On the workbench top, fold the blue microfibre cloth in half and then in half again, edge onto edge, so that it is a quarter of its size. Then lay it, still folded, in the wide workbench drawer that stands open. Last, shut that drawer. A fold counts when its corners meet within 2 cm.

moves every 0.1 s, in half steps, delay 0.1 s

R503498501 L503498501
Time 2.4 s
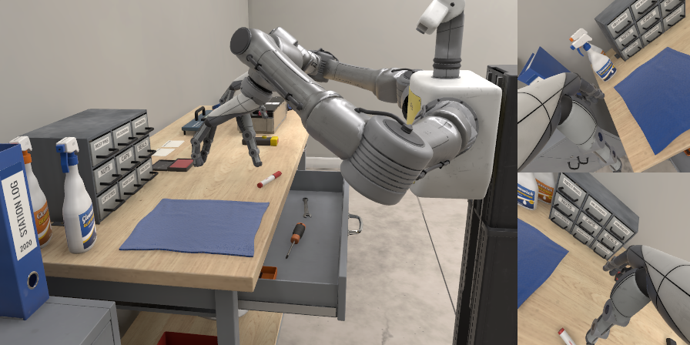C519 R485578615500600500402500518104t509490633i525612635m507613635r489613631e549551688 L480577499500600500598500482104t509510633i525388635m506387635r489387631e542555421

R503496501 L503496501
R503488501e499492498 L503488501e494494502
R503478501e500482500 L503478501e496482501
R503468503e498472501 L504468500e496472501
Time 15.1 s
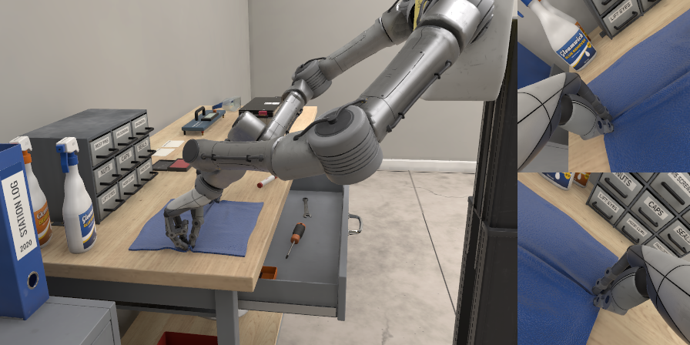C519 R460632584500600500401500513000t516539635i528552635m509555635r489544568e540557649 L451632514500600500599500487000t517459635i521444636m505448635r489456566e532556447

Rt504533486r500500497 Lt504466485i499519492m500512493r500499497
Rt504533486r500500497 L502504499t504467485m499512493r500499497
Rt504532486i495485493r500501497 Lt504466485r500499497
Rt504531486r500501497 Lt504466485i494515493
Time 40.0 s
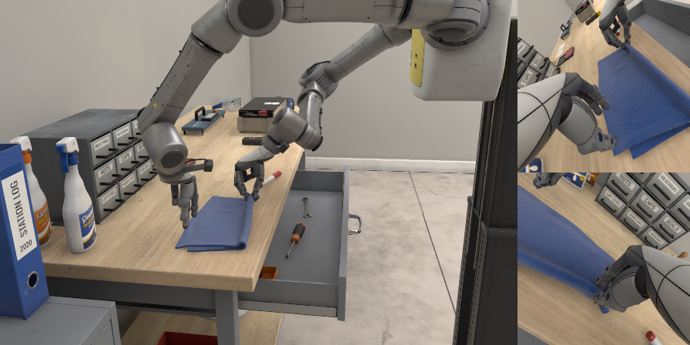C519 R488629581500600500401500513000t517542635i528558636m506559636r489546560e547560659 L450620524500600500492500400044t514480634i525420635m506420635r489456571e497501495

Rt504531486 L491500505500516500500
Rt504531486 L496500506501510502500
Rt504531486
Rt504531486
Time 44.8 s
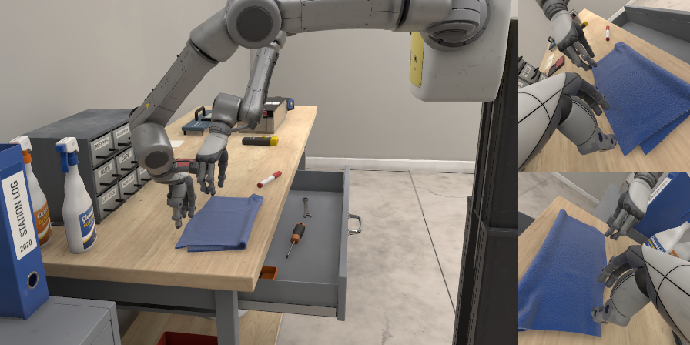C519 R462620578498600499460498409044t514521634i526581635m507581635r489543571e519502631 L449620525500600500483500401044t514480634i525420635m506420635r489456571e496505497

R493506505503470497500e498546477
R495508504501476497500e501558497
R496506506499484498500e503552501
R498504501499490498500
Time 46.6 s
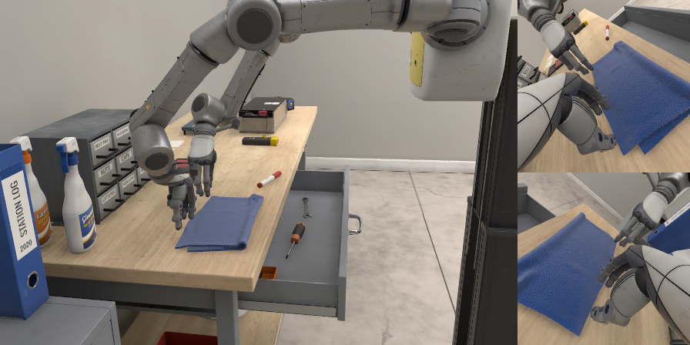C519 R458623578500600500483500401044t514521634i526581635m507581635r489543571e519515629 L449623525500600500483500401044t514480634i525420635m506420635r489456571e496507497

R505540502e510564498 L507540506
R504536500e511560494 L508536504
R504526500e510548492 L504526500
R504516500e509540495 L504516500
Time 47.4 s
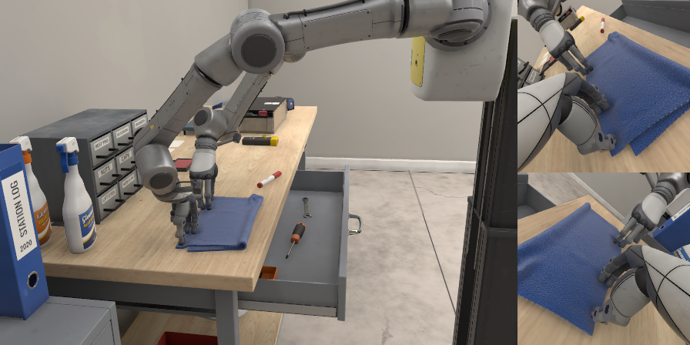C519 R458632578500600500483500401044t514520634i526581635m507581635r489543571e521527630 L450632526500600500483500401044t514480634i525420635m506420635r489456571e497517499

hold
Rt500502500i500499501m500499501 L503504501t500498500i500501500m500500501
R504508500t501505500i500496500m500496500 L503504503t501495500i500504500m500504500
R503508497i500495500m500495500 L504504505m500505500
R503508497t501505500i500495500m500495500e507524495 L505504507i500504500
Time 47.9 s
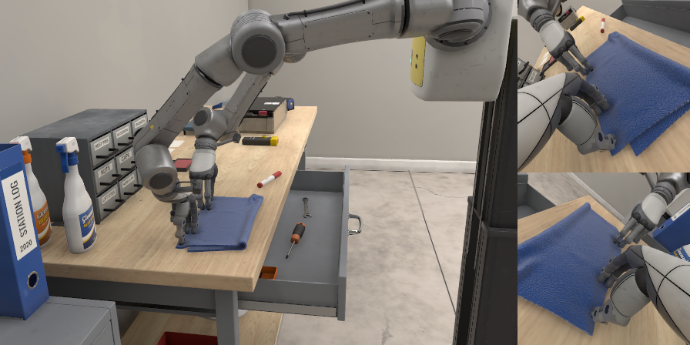C519 R458632578500600500483500401040t514522634i526579635m507579635r489543571e521527629 L450632526500600501483501401040t514478634i525422635m507422635r489456571e497517499

R503508497t501505500i500495500m500495500e507524495 L505504507t501496500i500504500m500504500
R503508497i499496500m500495500e506522493 L505504507i500504500m500504500
R503508497t501505500i499495500m500495500e505522492 L505504507t501496500i500504500m500504500
R503508497t501505500i500496500m500495500e509520495 L505504507t501496500i500504500m500504500
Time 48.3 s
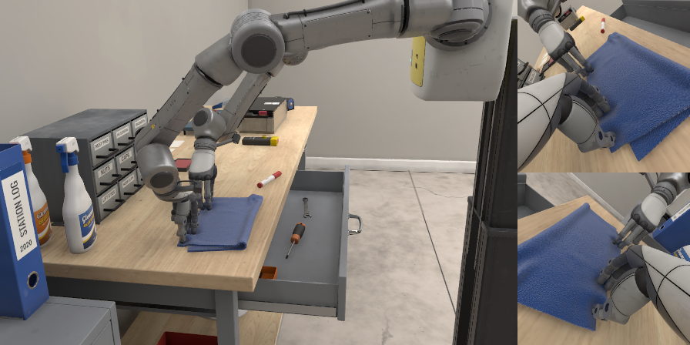C519 R458632576500600500483500401032t514525634i526574635m507573635r489543571e522529629 L450632527500600500483500401032t514475634i525427635m507427635r489456571e497517500

R502508495t501505500i500496500m500495500e508524493 L505504507t501496500m500504500
R502508495t501506500i500496500m500495500e508526493 L505504507t501495500i500503501m500504501
R505508496t501506500i500496501m500495500 L505504507t501495500i500503501m500504501
R505508496t501506500i500496501m500495500 L505504507t501495500i500503500m500504500
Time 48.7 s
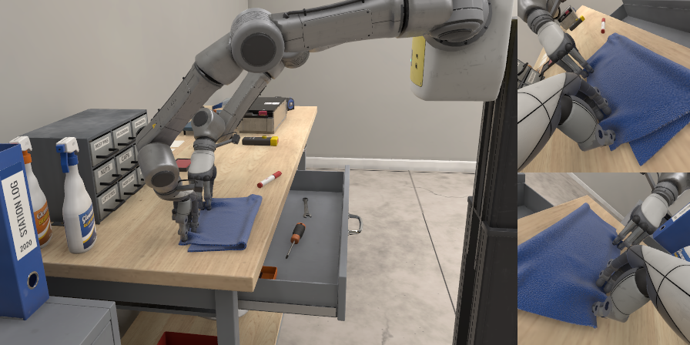C519 R458632575500600500483500401023t515529635i526569635m507567636r489543571e522531629 L450632529500600500483500401024t515472634i525432635m507432635r489456571e497516501

R504508494t501507499i500496500m500494499 L505504507t501495500i501505500m500505500
R504508494t501506500i500494500m500494500e508526493 L505504507t501495500i501505500m500505500
R505508496t501506500i500495500m500495500 L505504507t501495500
R503508497t501505500i500496500m500495500 L505504507t501495500i500505500m500505500
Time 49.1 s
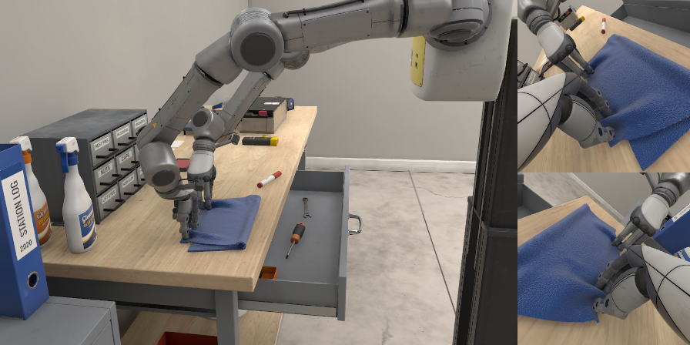C519 R457632574500600500483500401011t516535635i526563635m507561635r489543571e523532629 L450632530500600500483500401013t516467634i526438635m507438635r489456571e497516501

R505508496t501507500i500494500m500494500 L505504507t501495500i500505500m500505500
Rt501507500m500494500 Lt501494500i500504500
Rt501503499i500494500m500494500 Lt501494500i500505500m500505500
Rt501510498i499496499m500495498 Lt501493500i500505500m500505500
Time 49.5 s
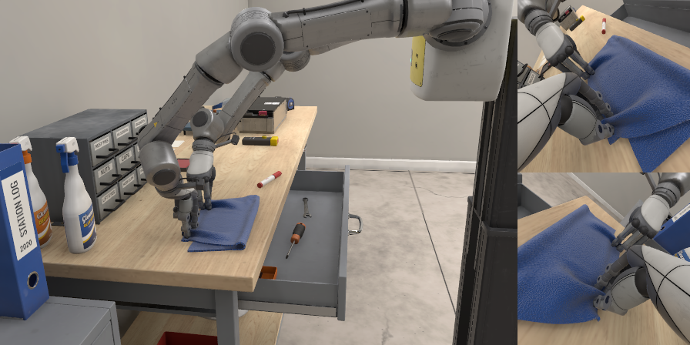C519 R457632573500600500483500401005t516537636i526558636m507557637r489543571e523532628 L450632531500600500483500401005t516463635i526443635m507442635r489456571e497516502

Rt503522493i497490497m499490495r500500497 L504506500t501497499i500506499m500506500
R505508502500500500500t504533488i496486494m498486492 Lt501490497i499504498m499504498
Rt505535485i496484493m498484491r500500497 Lt503477493i497510497m499510495r500500497
Rt504535485r500500497 L504504499t504467487i495513494m498514492
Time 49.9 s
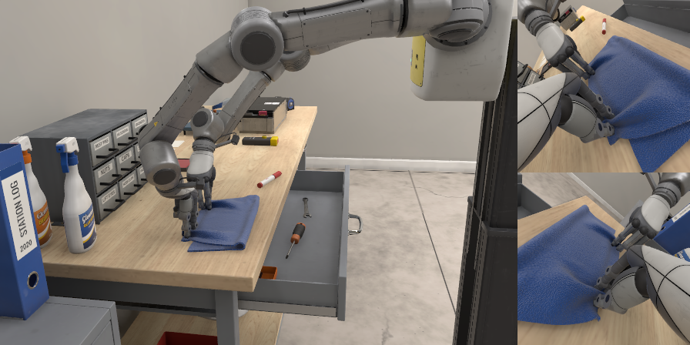C519 R457632573500600500483500401001t516538636i526556636m507556637r489543569e523532628 L451632531500600500483500401003t516464635i527446636m507444636r489456571e497516502

R507500502t504534485r500500497e506512504 L506496498t504465486i495515494m498515492r500500497
R511490500t504533486r500500497e505502513 L508488499t504467486r500500497
R515476501t504533486r500501497e499488520 L510474498t504467486r500500497
R520462501t504533486r500501497 L517462500t504466486i493515494m496515492r500500497
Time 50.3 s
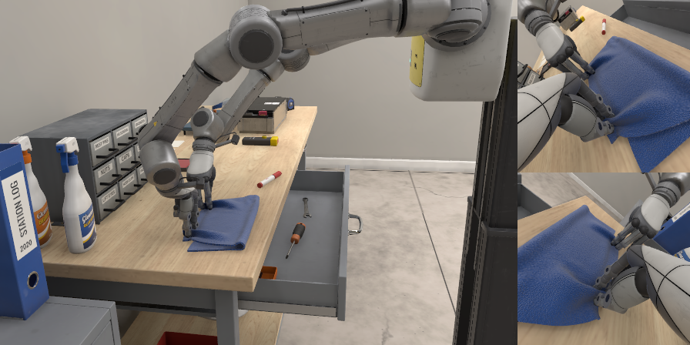C519 R458631572500600500483500401000t517540635i528556636m505555636r489544565e523530632 L451631531500600500483500401000t517461635i528446636m510445636r489456567e497512501

R525456499t504533486r500501497 L526456497t504466486r500500497
R531458497t504533486r500501497 L532456494t504466486i494516493r500499497
R535460496t504533486 L534460494t504466486m500515492r500499497
R537464497t504533486r500501498 L535464496t504466485
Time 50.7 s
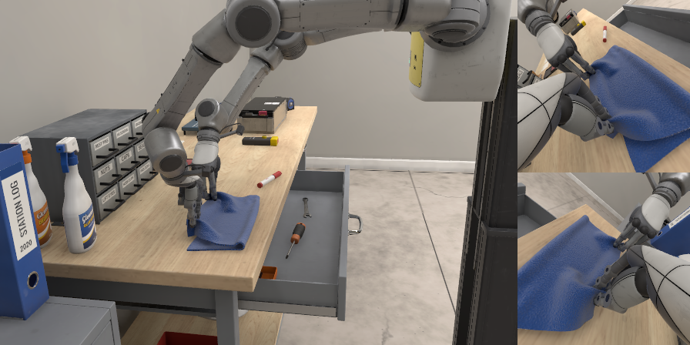C519 R463622572500600500483500401000t517540635i528556636m505555636r489545562e521520639 L456622530499600500483500401000t517461635i525445636m504446635r489456563e496500497

R533472496t504533486r500502499 L531470497t504466486m501514492r500499498
R525478497t504533486 L525478497t504466485i493514494
R515488499t504533486r500501500 L514488497t504466485r499499499
R507494502t504533486 L506494500t504466485r499499499
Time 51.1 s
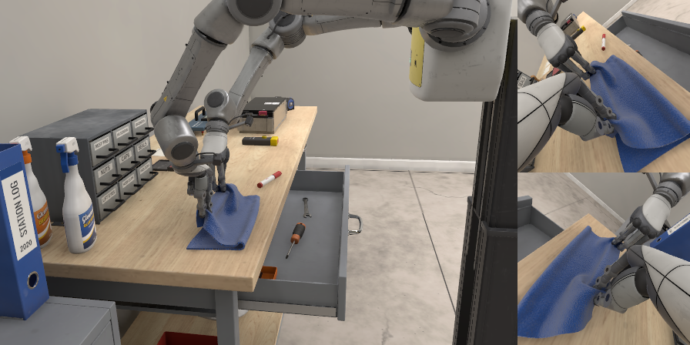C519 R468617571500600500483500401000t517540635i528556636m505555636r489547560e521514642 L461617529500600500484500401000t517461635i529448635m506446636r489454561e497493495

Rt504533486 Lt504466485
R503498501t504533486 Lt504466485
Rt504533486 Lt504466485
Rt504533486 Lt504466485
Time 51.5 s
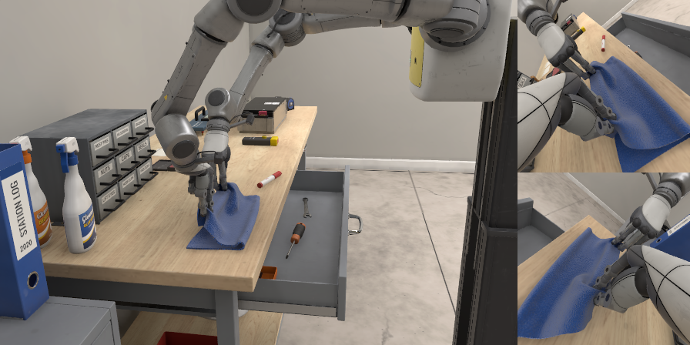C519 R468617571500600500483500401000t517540635i528556636m505555636r489547560e522514642 L461617529500600500483500401000t517461635i529448635m506446636r488454560e497493495

Rt504533486 L504498500t504466485
R502498499t504533486 L504500500t504466485
Rt504533486 Lt504466485
Rt504533486 Lt504466485
Rt504533486 Lt504466485
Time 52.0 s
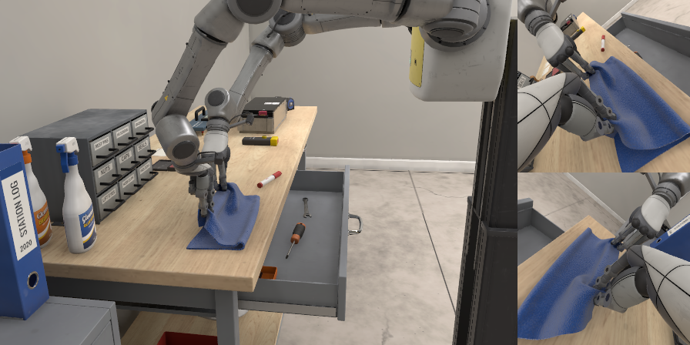C519 R468617571500600500483500401000t517540635i528556636m505555636r489547560e521514642 L462617529500600500483500401000t517461635i529448635m506446636r488454560e497493495

Rt504533486 Lt504466485
Rt504533486 Lt504466485
R499504503t504533486 L499502503t504466485
R491510505t504533486 L493508505t504466485
R484518508t504533486 L486516507t504466485
R479524512t504533486 L479520508t504466485
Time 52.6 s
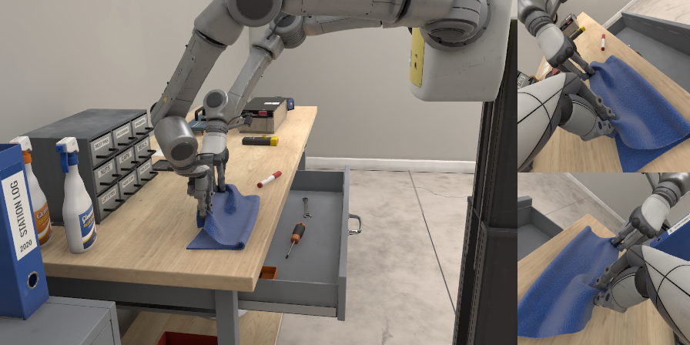C519 R465620572500600500483500401000t517540635i528556636m505555636r489547560e521517640 L459620530500600500483500401000t517461635i529448635m506446636r488454560e497496497

R477528513t504533486 L478524508t504466485
R476528511t504533486 L476522511t504466485
R480530510t504533486 L478524510t504466485
R485530510t504533486 L482524509t504466485
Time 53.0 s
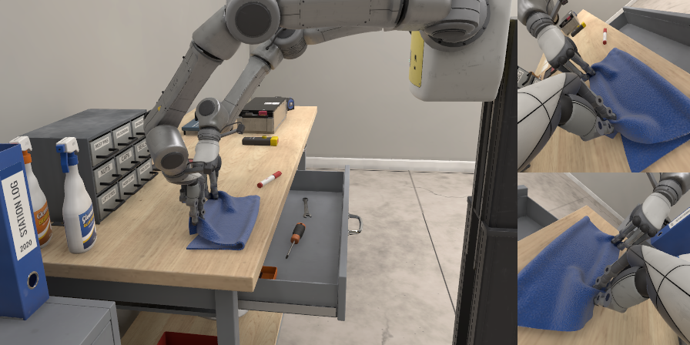C519 R460626573500600500483500401000t517540635i528556636m505555636r489547560e522525636 L454624532501600500483500401000t517461635i529448635m506446636r488454560e496505500

R488528509t504533486 L486524509t504466485
R492524507t504533486 L492520507t504466485
R498518505t504533486 L496514506t504466485
R500512506t504533486 L497510503t504466485
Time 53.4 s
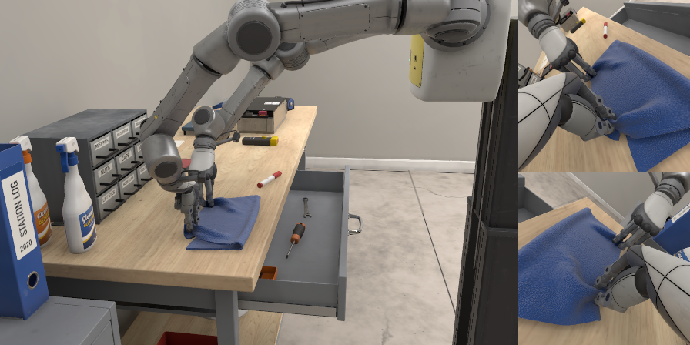C519 R458631575500600500483500401000t517540635i528556636m505555636r489547560e523532633 L452629533501600500483500401000t517461635i529448635m506446636r488454560e497512502

R501506504t504533486 L500504504t504466485
Rt504532486 L503502503t504466485
Rt504532486 Lt504466485
Rt504533486 Lt504466485
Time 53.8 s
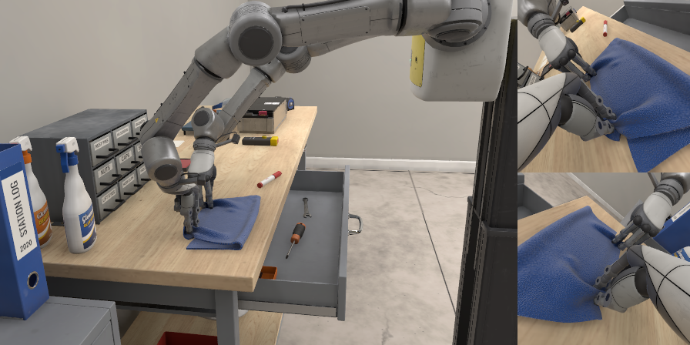C519 R458632575500600500483500401000t517540635i528556636m505555636r489547560e524534632 L451630534500600500483500401000t517461635i529448635m506446636r488454560e497513502

Rt504533486 Lt504466485
R505504502t504533486 Lt504466485
Rt504531486i494486494m500486491 Lt504466485
Rt501516493i496497498m501497496r500498503 Lt504466485
R504504505t498494498i499513500m502516500r500497507 Lt504466485
Rt497481499i501524501m501524500r500499508 Lt504466485
Rt496478500i500520500m500523500r500498507 Lt504466485
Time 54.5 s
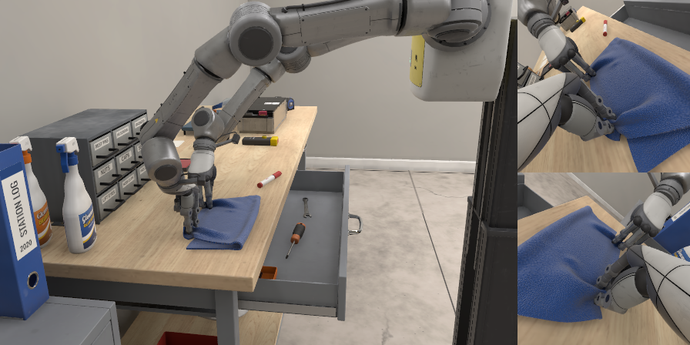C519 R458632575500600500483500401006t517540634i526561635m507562635r489544565e524534632 L451630534500600500483500401000t517461635i529448635m506446636r488454560e497513502

Rt497479500i498522499m500519499r500499505 Lt504466485
Rt498486499i498517498m500512498 Lt504466485
Rt499491499i498515499m500508499 Lt504466485
Rm500504500 Lt504466485
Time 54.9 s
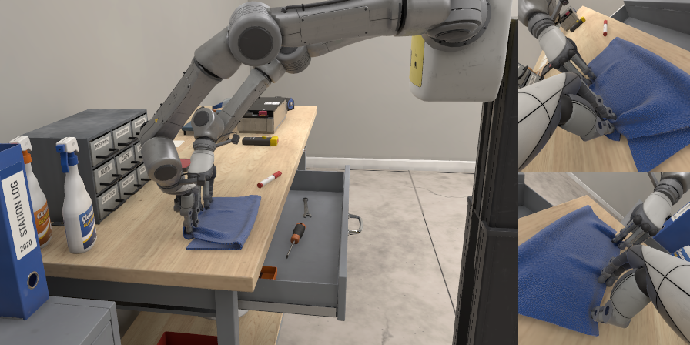C519 R457632575500600500483500401050t513518633i524583634m507585634r489543571e524534632 L451630534500600500483500401000t517461635i529448635m506446636r488454560e497513502

Rt500505500i500503501 Lt504466485
Rt502520498i501492501m500494500r500500497 Lt504466485
Rt503530495i501486500m500488499 Lt504466485
Rt502529493i500485499m500486498r500500497 Lt504466485
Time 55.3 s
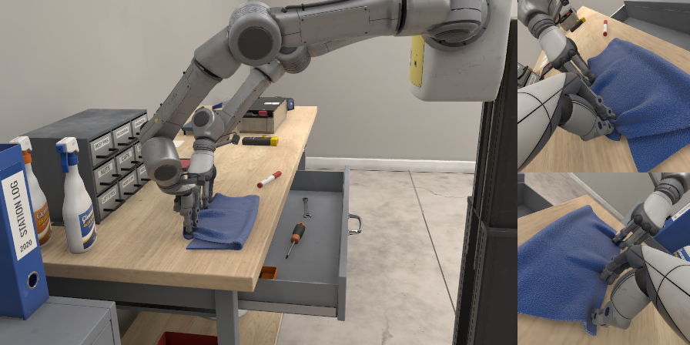C519 R457632575500600500483500401033t516532632i525581635m507582634r489543569e524534632 L451630534500600500483500401000t517461635i529448635m506446636r488454560e497513502

R506502504t501519495i499488498m500489498r500500497 Lt504466485
R507500506t499504500m500495500r500500497 Lt504466485
R507500508t497495503i500498500m500499501r500500497 Lt504466485
R507500508t497491504i501500501m500502501r500501497 Lt504466485
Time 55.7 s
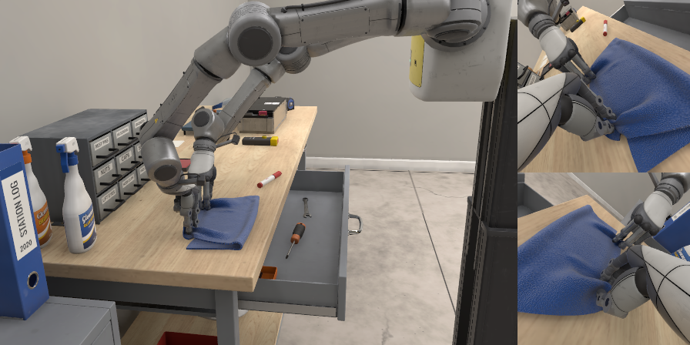C519 R458632576500600500483500401008t519547628i524571633m507572633r489543566e524534633 L451630533500600500483500401000t517461635i529448635m506446636r488454560e497513502

R505500509t498491503m500502501r500501497 Lt504466485
R505500509t498493502i501501501m500502501 Lt504466485
R506500511t498494502i500501501r500501499 Lt504466485
R506500511i500501501m500501501r500501501 Lt504466485
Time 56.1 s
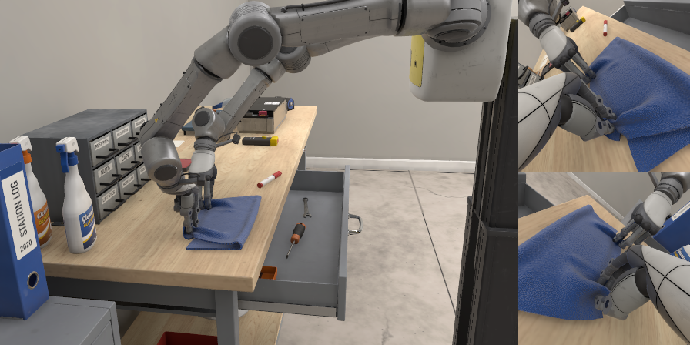C519 R458632577500600500483500401019t517538632i525572634m507574634r489544563e524533634 L451630534500600500483500401000t517461635i529448635m506446636r488454560e497513502

R506502511t499496502i500501501m500501501r500500502 Lt504466485
R506502511t499497501r500499503 Lt504466485
R506502511r500499504 Lt504466485
R505504509 Lt504466485
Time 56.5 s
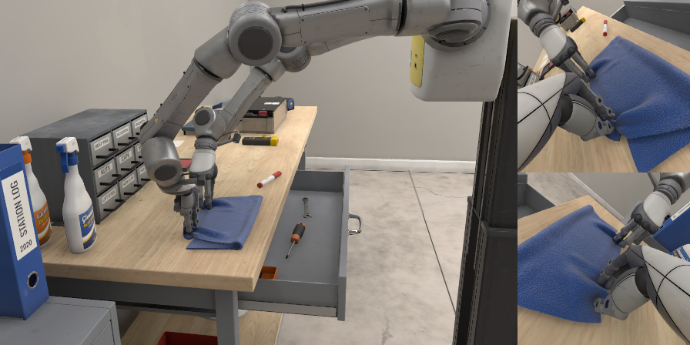C519 R458632579500600500483500401025t516534634i525575636m507576635r489544565e524533635 L451630534500600500483500401000t517461635i529448635m506446636r488454560e497513502

R505504509r500500503 Lt504466485
R506504511 Lt504466485
R506504511 Lt504466485
R505500509r500500501 Lt504466485
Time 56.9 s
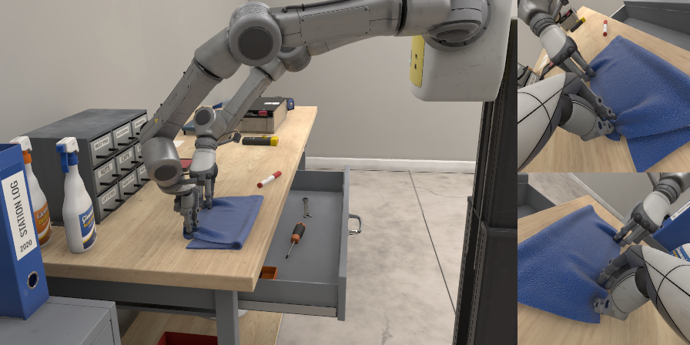C519 R458632580500600499483499401026t516534634i526577636m507576635r489544569e524533636 L451630534500600500483500401000t517461635i529448635m506446636r488454560e497513502

R507490506 Lt504466485
R504480500 Lt504466485
R500468487 Lt504466485
R497466474t499495500i500498500m500497500r500499502 Lt504466485
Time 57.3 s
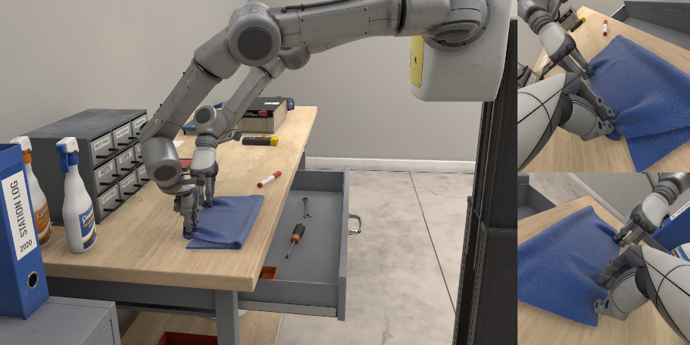C519 R458629580500600500483500401026t516533634i525574636m507576635r489544569e523529637 L451630534500600500483500401000t517461635i529448635m506446636r488454560e497513502

R494472462t499492500i500502500m500501500 Lt504466485
R492480456t498489500i500506500m500505500 Lt504466485
R494486462i500507500 Lt504466485
R497490474m500504500 Lt504466485
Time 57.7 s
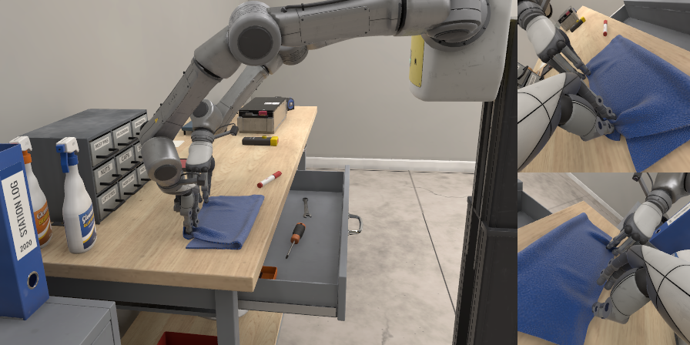C519 R456625572500600500483500401037t514524634i525577636m507578635r489543571e522527631 L451630533500600500483500401000t517461635i529448635m506446636r488454560e497513502

R500494487 Lt504466485
Lt504466485
Lt504466485
Lt504466485
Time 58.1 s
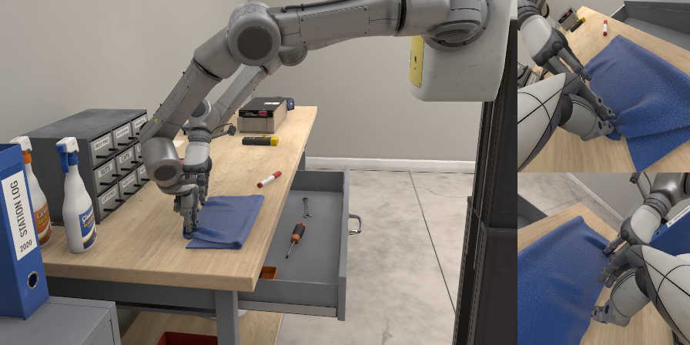C519 R455624569500600500483500401043t514521634i525580636m507580635r489543571e521527629 L451630534500600500483500401000t517461635i529448635m506446636r488454560e497513502

Lt504466485
Rt500501500i500499500m500499500 Lt504466485
R503504501500504500500t501504500i500496500m500496500 Lt504466485
R502512499500508500500t500506499i500497499m500498499 Lt504466485
R503522497500508500500t500500501i500499500m500499500 Lt504466485
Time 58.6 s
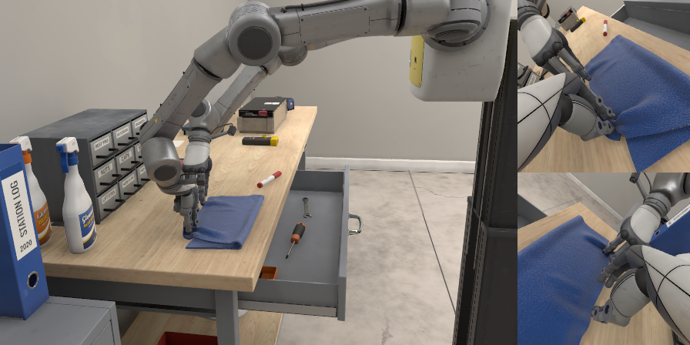C519 R455625569500600500481500402038t514523634i525578636m507578635r489543571e522529629 L451630533500600500483500401000t517461635i529448635m506446636r488454560e497513502

R503530497500508500500t500499500i500499500 Lt504466485
R504530499501506502500t500508498i500495499m500495499r500501499 Lt504466485
R504522500501504502500t500502500i500498500m500498500r500501500 Lt504466485
R505514502t500506499i500497499m500498499 Lt504466485
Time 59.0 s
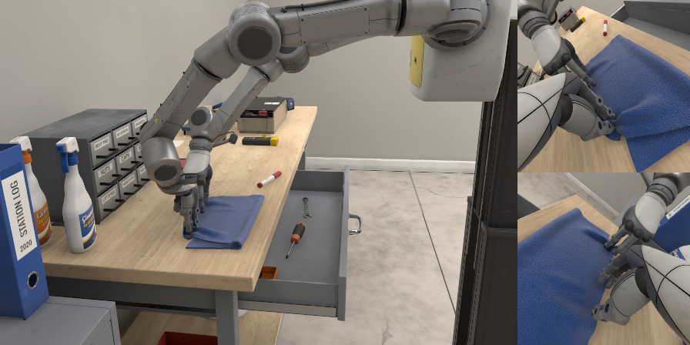C519 R455631568500600500477500403031t515528633i525575635m507576635r489544571e523534627 L451630534500600500483500401000t517461635i529448635m506446636r488454560e497513502

R504508500t499496501i500502501m500501501r500500501 Lt504466485
R504504500m500501501 Lt504466485
R505504502t499496501i500503501 Lt504466485
Rt499496501i501503501m500502501 Lt504466485
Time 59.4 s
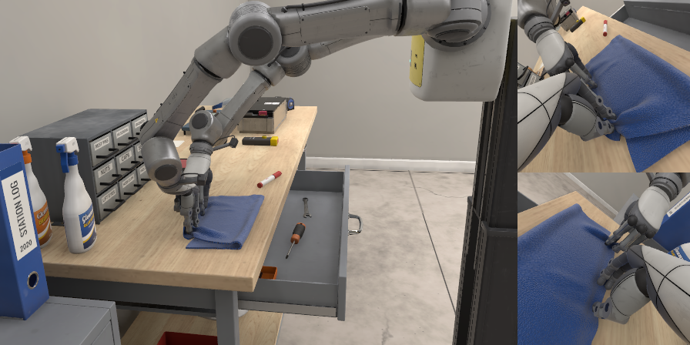C519 R455632568500600500476500403031t515528634i525574635m507575635r489544571e523536626 L451630534500600500483500401000t517461635i529448635m506446636r488454560e497513502

Rt499496501i501504501 Lt504466485
Rt499497501i501502501m500501501 Lt504466485
R504504500t500502500i500497500m500497500 Lt504466485
R504506499t501504500i500495500m500495500 Lt504466485
R503506497i500495500m500495500 Lt504466485
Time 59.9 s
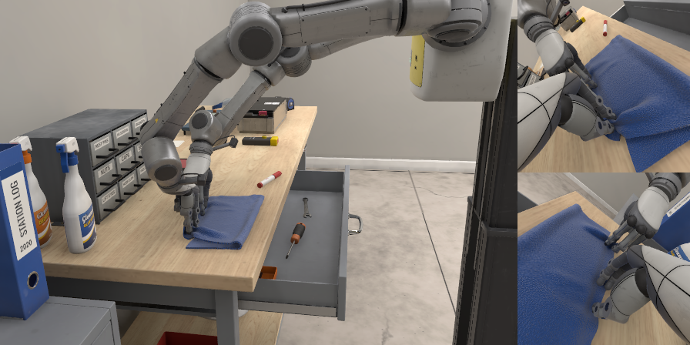C519 R455632568500600500476500403029t515527634i526572635m507573635r489544571e523536625 L451630534500600500483500401000t517461635i529448635m506446636r488454560e497513502

R505504496t501505500i500495500m500496500 Lt504466485
R505506496t501504500i500495500m500496500 Lt504466485
R506506498t501504500i500495500m500496500 Lt504466485
R506504498t501505500i500495500m500496500 Lt504466485
